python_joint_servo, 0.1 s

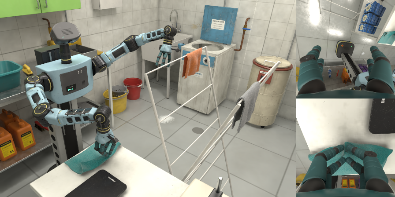R joints 78 25 -64 59 70 -102 122, 601 -199 912, -1 0 -100, -3 -100 0, 3, tips 18 -10 130, 19 9 130, -19 7 130, -19 -7 130. L joints 143 57 -129 54 -52 111 -78, 468 450 1155, 3 -33 -94, 22 -92 33, 112, tips 19 66 131, 19 -66 131, -19 -66 131, -19 66 131. Torso joints 632. Camera 1311 -775 1701, -54 69 -48, 78 63 2
right.servo_j([1.369, 0.430, -1.120, 1.032, 1.225, -1.782, 2.128])
right.gripper.move(0.003)
right.move_thumb(0.018, -0.010, 0.130)
right.move_index(0.019, 0.009, 0.130)
right.move_middle(-0.019, 0.007, 0.130)
right.move_ring(-0.019, -0.007, 0.130)
left.servo_j([2.497, 0.988, -2.256, 0.946, -0.903, 1.946, -1.362])
left.gripper.move(0.112)
left.move_thumb(0.019, 0.066, 0.131)
left.move_index(0.019, -0.066, 0.131)
left.move_middle(-0.019, -0.066, 0.131)
left.move_ring(-0.019, 0.066, 0.131)
torso.move(0.632)

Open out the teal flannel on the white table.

right.servo_j([1.368, 0.422, -1.122, 1.016, 1.218, -1.771, 2.120])
right.gripper.move(0.000)
right.move_thumb(0.018, -0.009, 0.130)
right.move_index(0.019, 0.007, 0.129)
right.move_middle(-0.019, 0.006, 0.129)
right.move_ring(-0.019, -0.005, 0.129)
